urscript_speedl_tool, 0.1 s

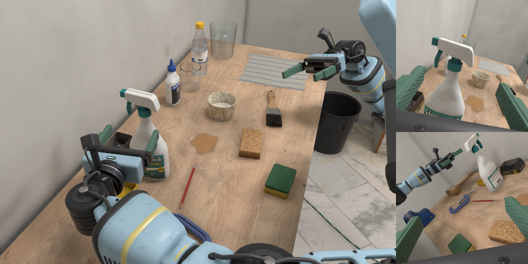R 295 490 880, -83 9 -55, -49 38 79, 110. L -142 471 588, 18 1 98, 98 -1 -18, 96. Camera 1594, 0 62 78, 100 0 0

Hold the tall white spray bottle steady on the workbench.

speedl(in_tool([0.000, 0.000, 0.000, 0.00, 0.00, 0.00]), a=5) # right
rq_move(0) # right
speedl(in_tool([-0.005, -0.004, 0.007, 0.00, 0.00, 0.00]), a=5) # left
rq_move(33) # left
